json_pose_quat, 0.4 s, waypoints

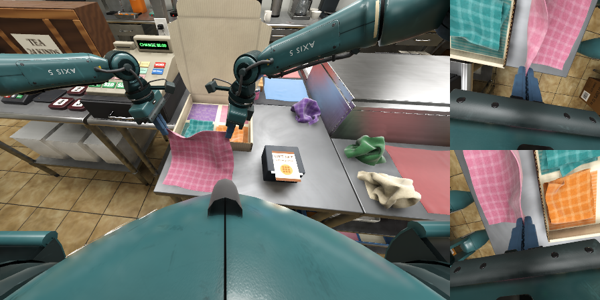R 452 -13 141, -3 21 -98, 99 -10 -5, 2. L 472 206 133, -7 -20 -98, -99 10 5, 2. Base. Head 0 52. Camera 104 0 497, 62 0 -79, 0 -100 0
{"right": {"position": [0.452, -0.013, 0.141], "rotation": [0.089, -0.738, -0.666, -0.060], "gripper": 0.002}, "left": {"position": [0.472, 0.206, 0.133], "rotation": [0.094, 0.670, -0.734, 0.051], "gripper": 0.002}, "base": [0.000, 0.000, 0.000], "head": [0.001, 0.908]}

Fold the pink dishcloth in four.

{"right": {"position": [0.447, -0.017, 0.129], "rotation": [0.060, -0.736, -0.669, -0.083], "gripper": 0.000}, "left": {"position": [0.468, 0.204, 0.124], "rotation": [0.069, 0.668, -0.737, 0.076], "gripper": 0.000}, "head": [-0.002, 0.906]}
